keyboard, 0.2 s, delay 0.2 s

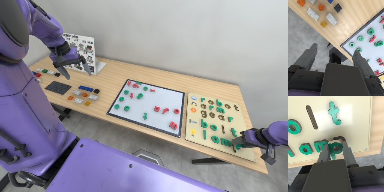R 505 558 95, -1 100 0, 94 1 -34, 34. L -337 335 382, 0 100 0, 96 0 28, 94. Base. Camera 603, 0 81 59, 100 0 0

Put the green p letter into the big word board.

R> f1 x3
